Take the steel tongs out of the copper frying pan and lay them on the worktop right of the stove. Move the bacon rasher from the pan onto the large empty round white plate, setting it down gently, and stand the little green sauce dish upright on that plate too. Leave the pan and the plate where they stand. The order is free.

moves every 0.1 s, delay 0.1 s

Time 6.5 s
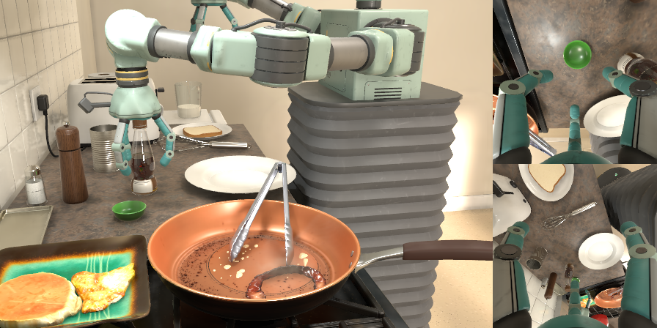C518 R476524591500600499570500428142t500418647i571541647m429541647e491485657 L448575474502600501436501577081t500554647i539477646m461477646e515521453

R503498516 L491530501
L497522501
L500511501
hold
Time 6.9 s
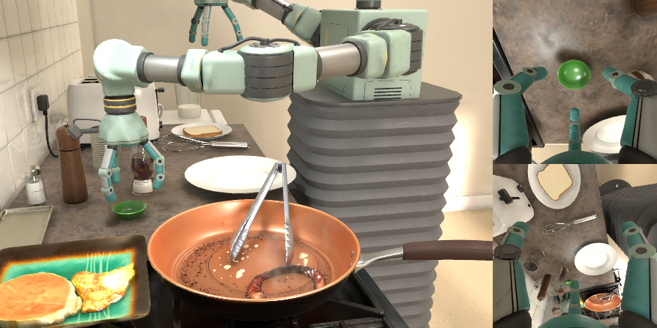C518 R477524599500600499576499435142t500418647i571541647m429541647e495486664 L442587475501600500437500577095t500556647i548472647m452472647e511528458

R501499500
hold
hold
hold
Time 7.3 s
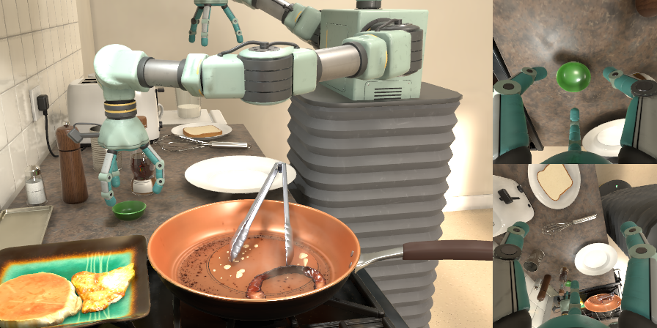C518 R477524599500600499576500435142t500418647i571541647m429541647e495485664 L442588475501600500437500577095t500556647i548472647m452472647e511529458

hold
R502498500 L502499499
hold
hold
L501498500
